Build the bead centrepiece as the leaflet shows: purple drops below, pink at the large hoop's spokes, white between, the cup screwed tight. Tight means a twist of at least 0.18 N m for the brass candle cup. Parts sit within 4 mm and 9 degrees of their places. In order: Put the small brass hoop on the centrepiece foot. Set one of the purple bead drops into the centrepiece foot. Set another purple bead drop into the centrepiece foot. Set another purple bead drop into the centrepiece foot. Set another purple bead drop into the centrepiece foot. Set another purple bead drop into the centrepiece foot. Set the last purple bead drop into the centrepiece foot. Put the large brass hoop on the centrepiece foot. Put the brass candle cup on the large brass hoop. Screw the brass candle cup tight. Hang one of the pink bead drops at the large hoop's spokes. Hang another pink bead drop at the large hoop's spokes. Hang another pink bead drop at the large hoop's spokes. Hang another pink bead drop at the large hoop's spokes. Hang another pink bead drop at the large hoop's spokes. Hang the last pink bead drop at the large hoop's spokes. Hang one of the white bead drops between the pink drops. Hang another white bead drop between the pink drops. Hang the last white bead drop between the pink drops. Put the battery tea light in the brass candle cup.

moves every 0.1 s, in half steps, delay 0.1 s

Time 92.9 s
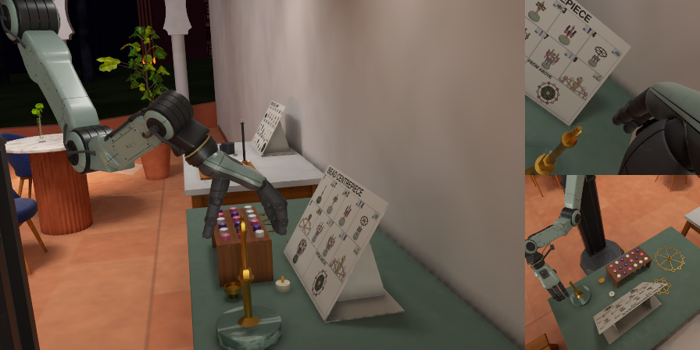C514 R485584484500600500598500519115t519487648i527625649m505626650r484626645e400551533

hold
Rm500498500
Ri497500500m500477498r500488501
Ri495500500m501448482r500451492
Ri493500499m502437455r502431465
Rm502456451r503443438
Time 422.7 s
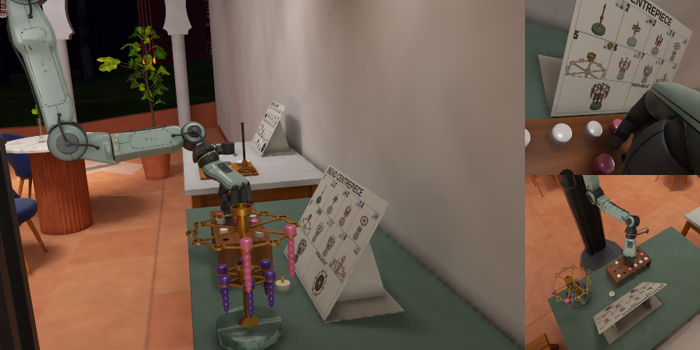C514 R475616600503600498582497443022t519527648i520585650m508553590r487548579e365553586

R500504500t500504500i500496500m500500498r500500499
R500506500t500500501i500499500m499500500r500500501
R500506500t500501500i500499500m500500501r500500501
Rt501504499i501495499m500500499r500500499
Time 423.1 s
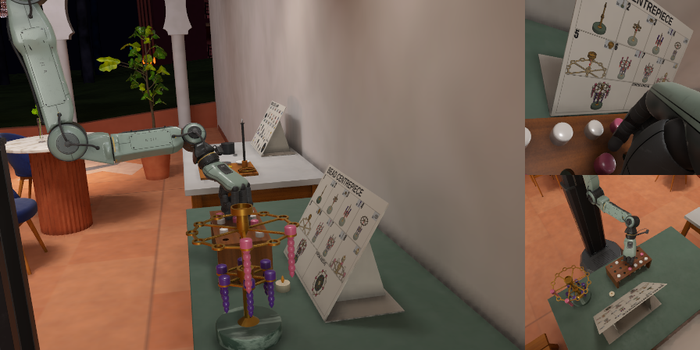C514 R475616600503600499582497443019t519529649i520583650m508552589r487548579e365553586

Rt501506499i501493499m500500496r500500496
Rt500504499i500496499
Rt500504500i500497500m500500496r500500496
Rt500504500i500498500m500500496r500500497
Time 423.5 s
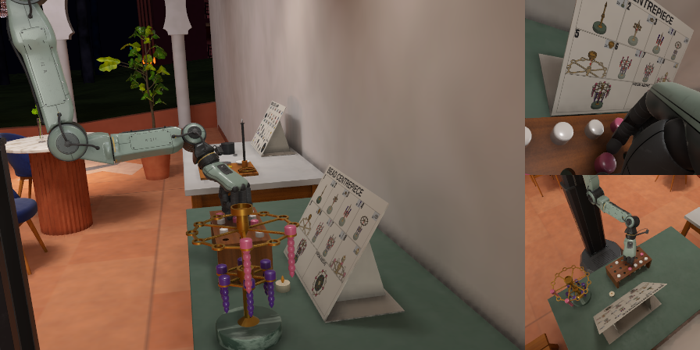C514 R475617601502600499582497443013t520533648i521578649m508552585r487548576e365553586

Rm500500496r500500497
Rt500505500i500497500m500500496r500501497
Rm500500497r500501497
R500504500t500504499i500497499m500501497
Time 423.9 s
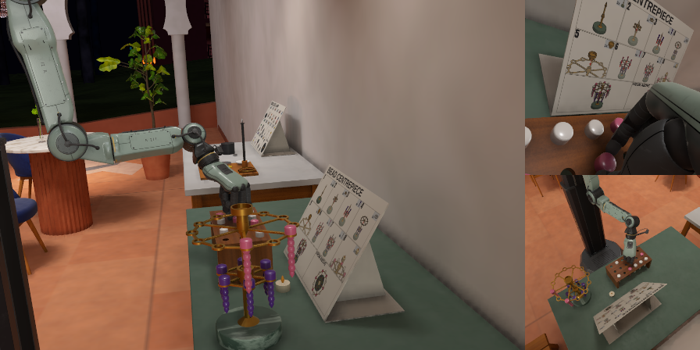C514 R475616601502600499582497443009t520535648i521575649m508553580r487549572e365553586

Rt500505499i500496499r500501498
Rt500505499
Rr500501499
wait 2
R500494500
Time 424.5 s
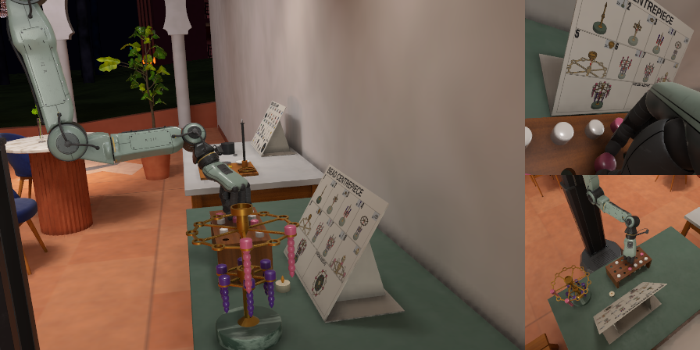C514 R475616601502600499582497443008t520536648i521574649m508554578r487551569e365553586

R498482500t501505499
R500462500
R500444500
R500428500
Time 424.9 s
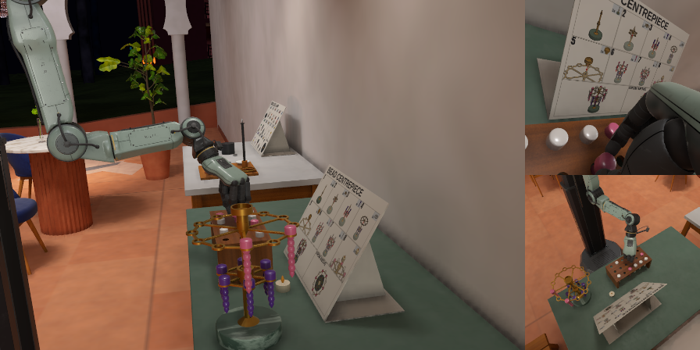C514 R475611601503600499582497443008t520537648i521575649m508554578r487551569e364553586

R500418498
R500414498
R499416494
R499418482
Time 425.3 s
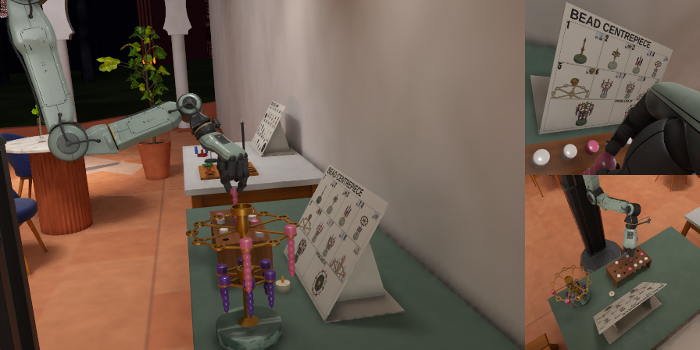C514 R474592600503600499582497443008t520537648i521575649m508554578r487551569e365553587

R499422468
R497430454
R495440442
R494448434
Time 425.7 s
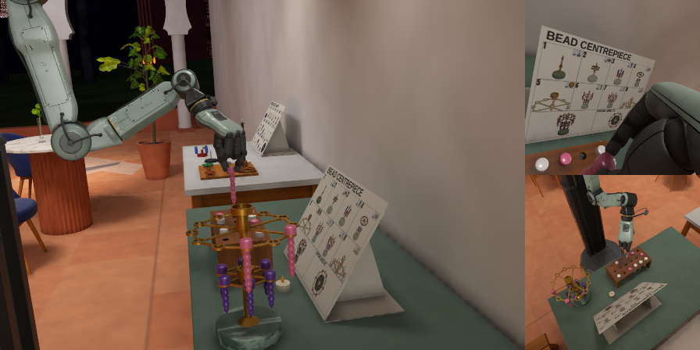C514 R474576592503600499582497443008t520537648i521575649m508554578r487551569e367553586

R493452430
R493458428
R494464422
R495468418
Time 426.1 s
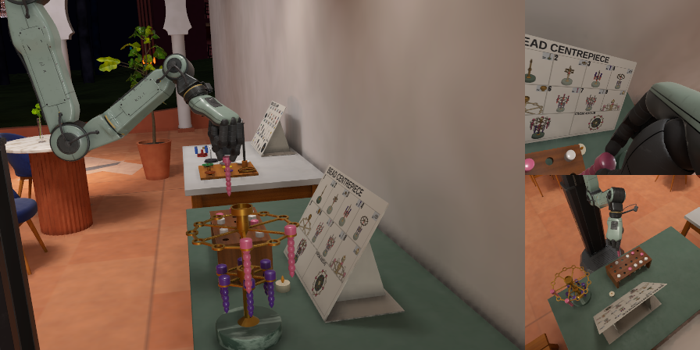C514 R472566576503600499582497443008t520537648i521575649m508554578r487551569e369553584

R495470418
R493474420
R493476420
R493476418
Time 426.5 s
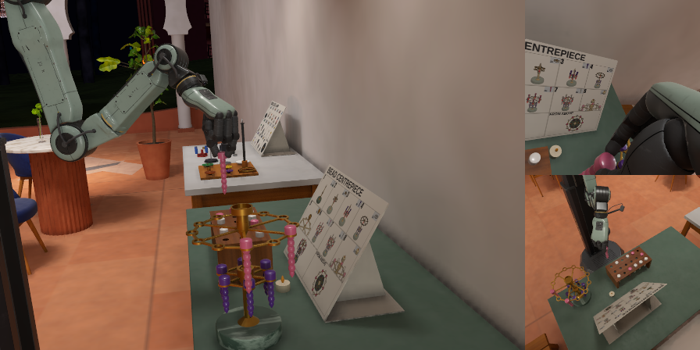C514 R471560558502600499582497443008t520537648i521575649m508554578r487551569e371552581

R491476418
R491480416
R491486414
R493490416
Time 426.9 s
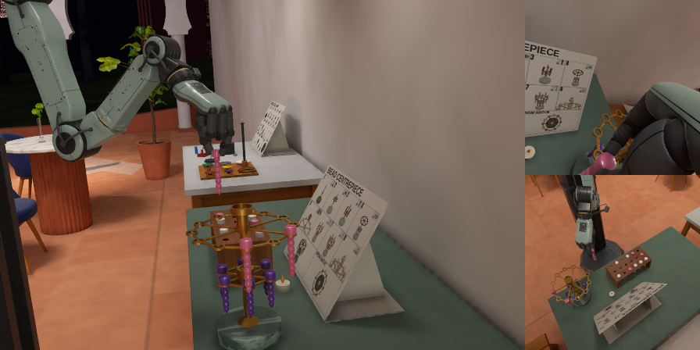C514 R469555539502600499582497443008t520537648i521575649m508554578r487551569e375551575

R495490416
R493492414
R493492414
R493494416
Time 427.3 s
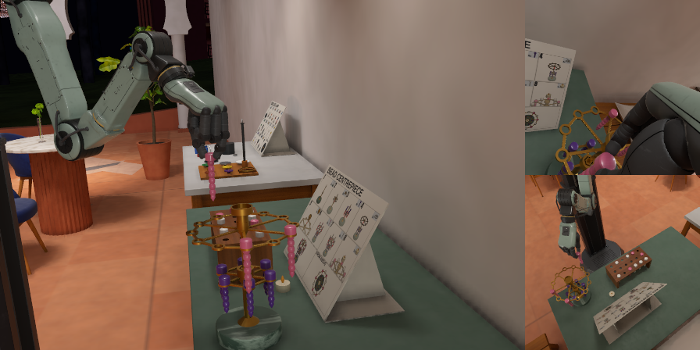C514 R468553520502600499582498443008t520537648i521575649m508554578r487551569e379550568

R493496418
R493498416
R493498414
R491500414
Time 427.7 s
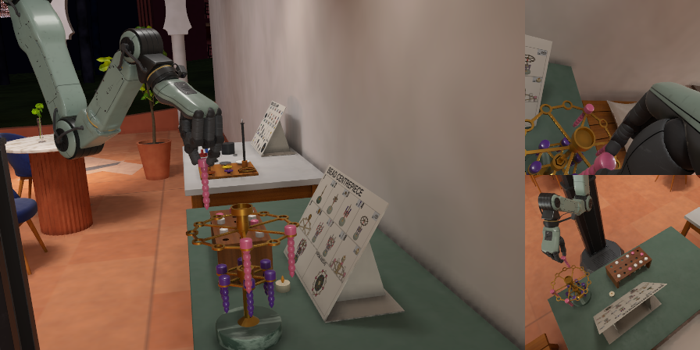C514 R466552501502600499582498443008t520537648i521575649m508554578r487551569e383547559

R491506418
R493518430
R494526448
R495524470
